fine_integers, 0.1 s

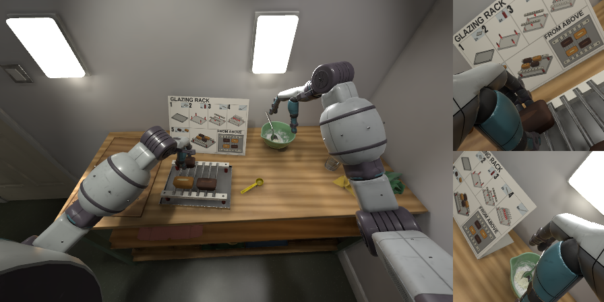R 740 -122 280, 0 0 -100, 82 57 0, 119, tips 21 -14 152, 30 130 154, 6 130 155. L 570 279 129, 0 1 -100, -99 -14 0, 41, tips 21 -27 153, 34 -88 154, 9 -88 154. Base. Camera 109 13 726, 67 12 -73, 17 -99 0
74042,-12185,27979,-14509,-27821,-15,11900,2131,-1353,15193,2992,12962,15359,578,13029,15450,56974,27935,12933,-23615,20588,135,4058,2137,-2692,15292,3371,-8810,15426,925,-8770,15421,0,0,0

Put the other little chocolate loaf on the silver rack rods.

74037,-12134,28143,-14516,-27835,-25,11900,2126,-1344,15195,2996,12954,15362,572,13021,15453,56872,27417,10065,-23388,21004,74,2606,2220,-3392,15189,3367,-8492,15357,905,-8344,15315,-1,0,-1
